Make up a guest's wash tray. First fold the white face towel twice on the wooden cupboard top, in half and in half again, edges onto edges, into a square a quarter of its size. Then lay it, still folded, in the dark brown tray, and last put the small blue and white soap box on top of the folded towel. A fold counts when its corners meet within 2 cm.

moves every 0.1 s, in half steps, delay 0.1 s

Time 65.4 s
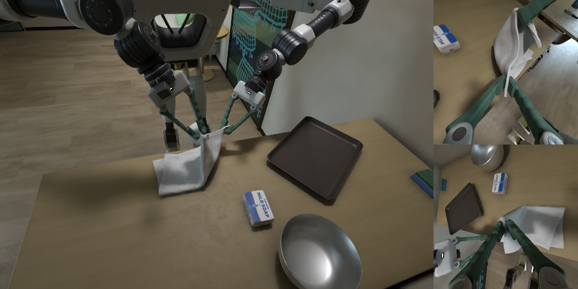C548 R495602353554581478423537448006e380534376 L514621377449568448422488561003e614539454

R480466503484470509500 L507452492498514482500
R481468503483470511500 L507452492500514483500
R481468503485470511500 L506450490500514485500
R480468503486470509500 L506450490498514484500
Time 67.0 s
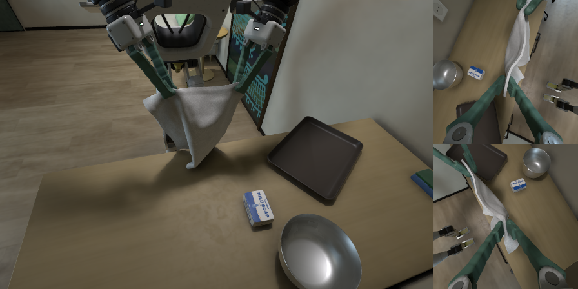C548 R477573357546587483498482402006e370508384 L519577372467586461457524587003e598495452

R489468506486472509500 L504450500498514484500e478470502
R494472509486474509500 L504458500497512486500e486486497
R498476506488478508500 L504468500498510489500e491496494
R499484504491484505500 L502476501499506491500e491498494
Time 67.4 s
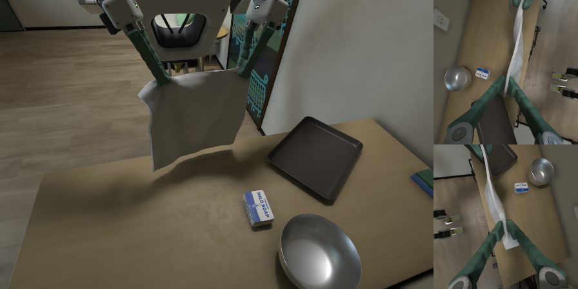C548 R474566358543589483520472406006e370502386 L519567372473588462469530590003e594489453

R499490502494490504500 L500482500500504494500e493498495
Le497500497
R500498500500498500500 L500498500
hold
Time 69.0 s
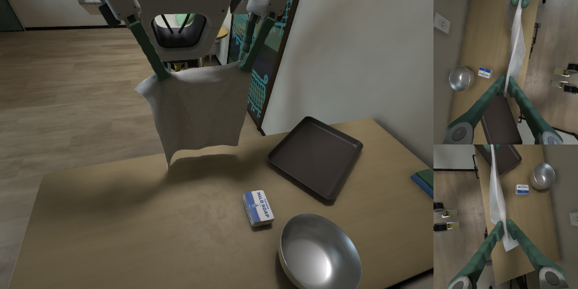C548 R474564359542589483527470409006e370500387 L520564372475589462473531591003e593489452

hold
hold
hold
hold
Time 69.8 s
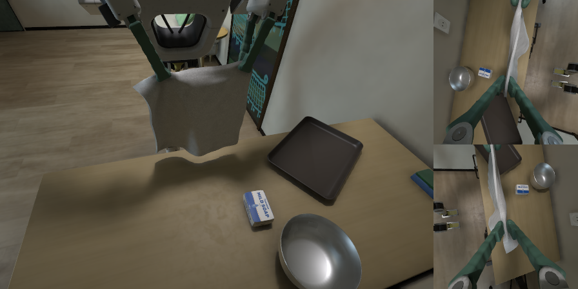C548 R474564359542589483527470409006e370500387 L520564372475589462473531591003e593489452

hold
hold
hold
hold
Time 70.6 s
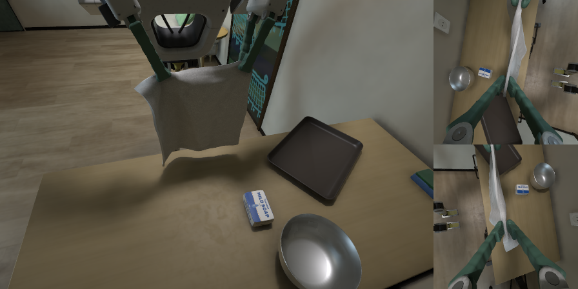C548 R474564359542589483527470409006e370500387 L520564372475589462473531591003e593489452

hold
hold
hold
hold
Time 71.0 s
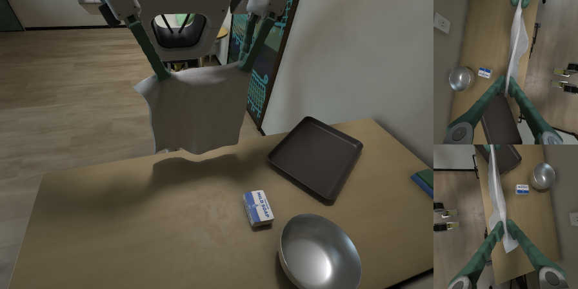C548 R474564359542589483527470409006e370500387 L520564372475589462473531591003e593489452

hold
hold
hold
hold
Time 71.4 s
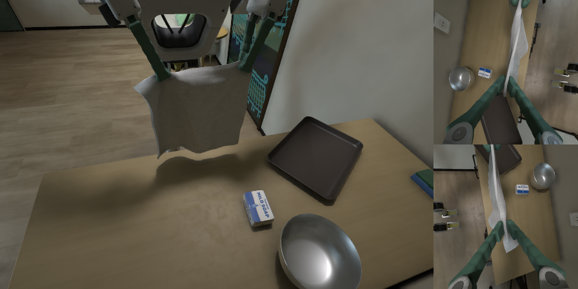C548 R474564359542589483527470409006e370500387 L520564372475589462473531591003e593489452

hold
hold
hold
hold
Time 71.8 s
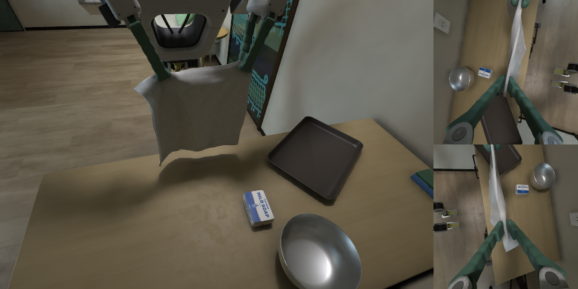C548 R474564359542589483527470409006e370500387 L520564372475589462473531591003e593489452

hold
hold
hold
hold
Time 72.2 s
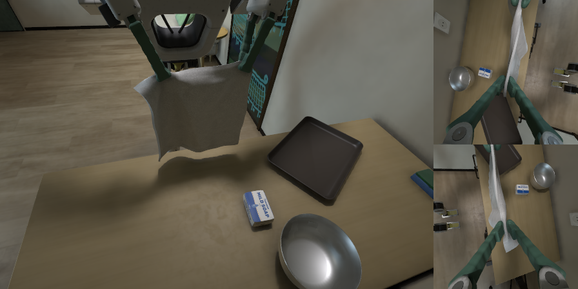C548 R474564359542589483527470409006e370500387 L520564372475589462473531591003e593489452

hold
hold
hold
hold
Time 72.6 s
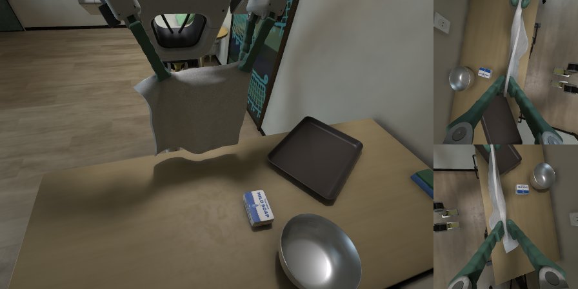C548 R474564359542589483527470409006e370500387 L520564372475589462473531591003e593489452

hold
hold
hold
hold
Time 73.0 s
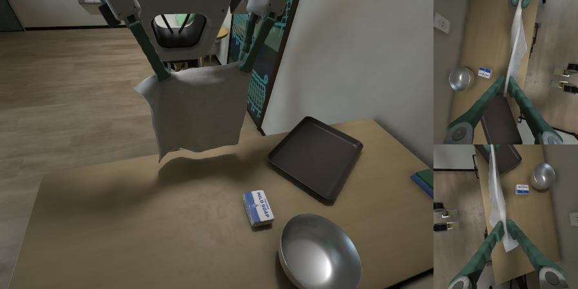C548 R474564359542589483527470409006e370500387 L520564372475589462473531591003e593489452

hold
hold
hold
hold
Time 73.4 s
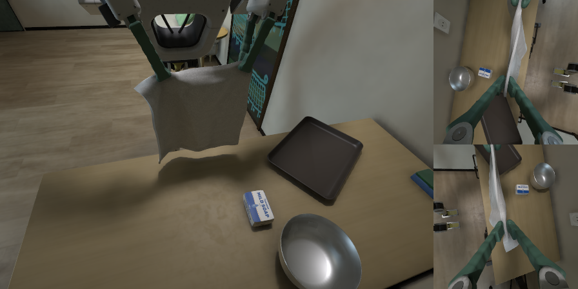C548 R474564359542589483527470409006e370500387 L520564372475589462473531591003e593489452

hold
hold
hold
hold
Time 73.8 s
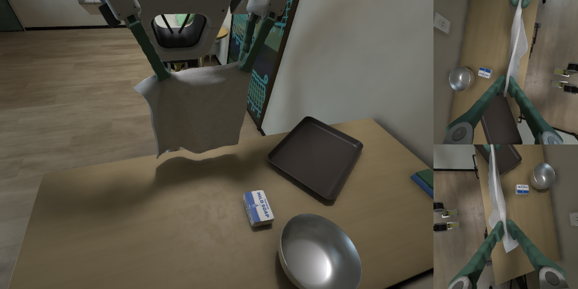C548 R474564359542589483527470409006e370500387 L520564372475589462473531591003e593489452

hold
hold
hold
hold
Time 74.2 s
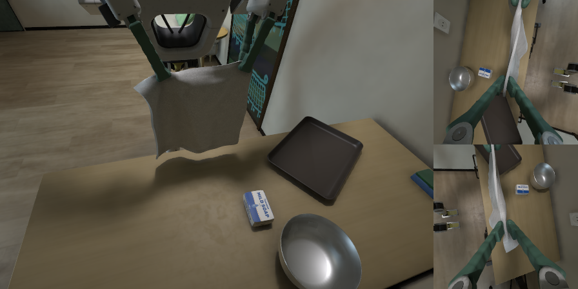C548 R474564359542589483527470409006e370500387 L520564372475589462473531591003e593489452

hold
hold
hold
hold
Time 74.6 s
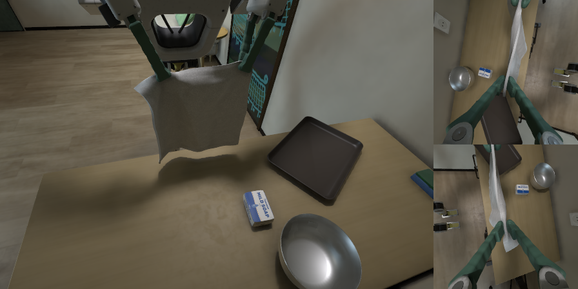C548 R474564359542589483527470409006e370500387 L520564372475589462473531591003e593489452

hold
hold
hold
hold
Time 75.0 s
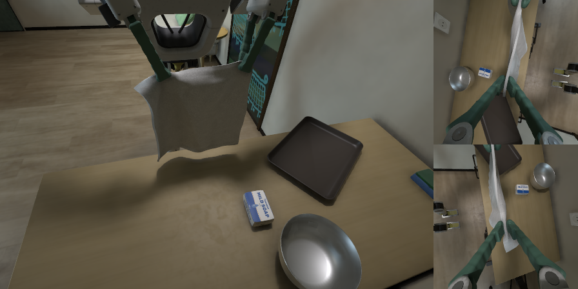C548 R474564359542589483527470409006e370500387 L520564372475589462473531591003e593489452

hold
hold
hold
hold
hold
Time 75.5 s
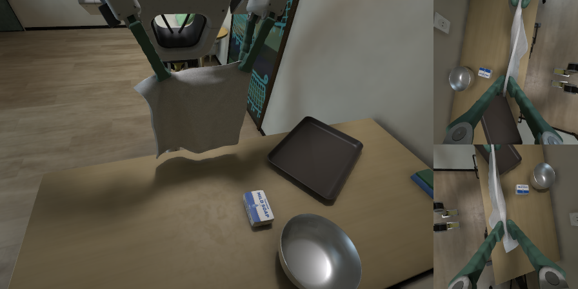C548 R474564359542589483527470409006e370500387 L520564372475589462473531591003e593489452

hold
hold
hold
hold
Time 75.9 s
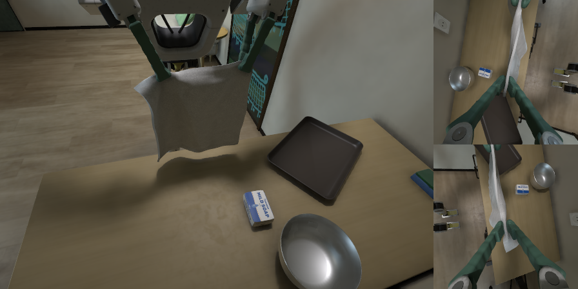C548 R474564359542589483527470409006e370500387 L520564372475589462473531591003e593489452

hold
hold
hold
hold
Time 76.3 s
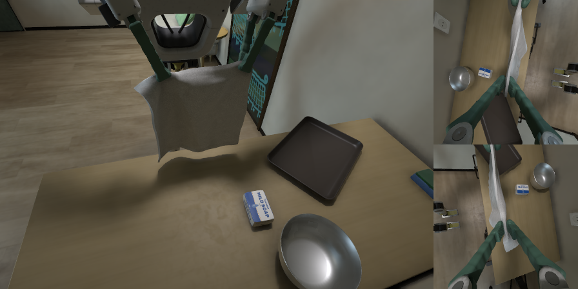C548 R474564359542589483527470409006e370500387 L520564372475589462473531591003e593489452

hold
hold
hold
hold
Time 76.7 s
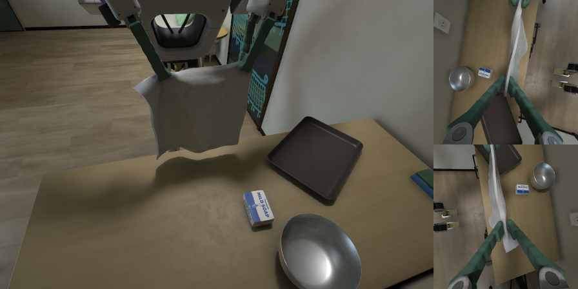C548 R474564359542589483527470409006e370500387 L520564372475589462473531591003e593489452

hold
hold
hold
hold
hold
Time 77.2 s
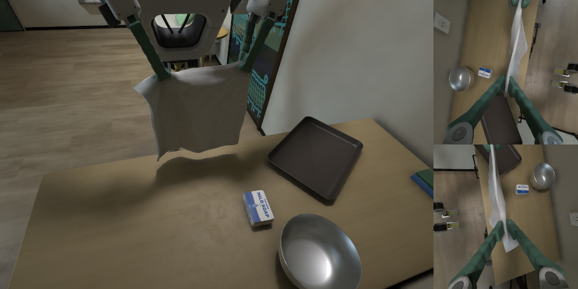C548 R474564359542589483527470409006e370500387 L520564372475589462473531591003e593489452

hold
hold
hold
hold
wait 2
